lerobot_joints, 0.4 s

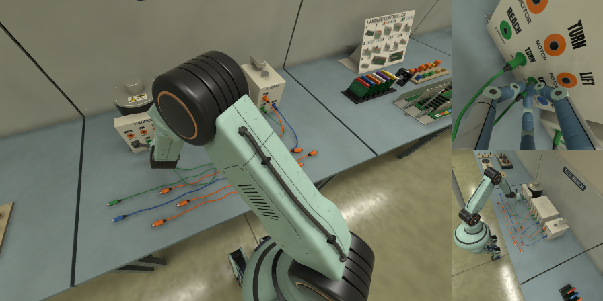R joints -31 39 109 44 -34 34, 582 269 62, 79 8 -60, 39 -83 41, 7, tips 0 -13 147, 5 3 143, -14 8 147. Torso joints 280. Base. Head -22 55. Camera 38 183 670, 53 -21 -82, -38 -93 0
{"j1.pos": -31.3, "j2.pos": 39.4, "j3.pos": 108.6, "j4.pos": 43.8, "j5.pos": -33.8, "j6.pos": 33.8, "grip.pos": 5, "thumb_x.pos": 0.0, "thumb_y.pos": -13.0, "thumb_z.pos": 146.6, "index_x.pos": 5.1, "index_y.pos": 3.1, "index_z.pos": 143.1, "middle_x.pos": -13.5, "middle_y.pos": 8.0, "middle_z.pos": 146.7, "t1.pos": 280.0, "forward.pos": 0.0, "left.pos": 0.0, "turn_left.pos": 0.0, "pan.pos": -22.1, "tilt.pos": 55.1}

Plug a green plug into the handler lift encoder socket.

{"j1.pos": -31.4, "j2.pos": 39.2, "j3.pos": 109.2, "j4.pos": 43.4, "j5.pos": -34.4, "j6.pos": 34.4, "grip.pos": 0, "thumb_x.pos": 0.0, "thumb_y.pos": -7.2, "thumb_z.pos": 143.9, "index_x.pos": 5.1, "index_y.pos": 3.2, "index_z.pos": 144.2, "middle_x.pos": -7.1, "middle_y.pos": 3.0, "middle_z.pos": 143.3, "t1.pos": 280.0, "forward.pos": 0.0, "left.pos": 0.0, "turn_left.pos": 0.0, "pan.pos": -22.1, "tilt.pos": 55.1}
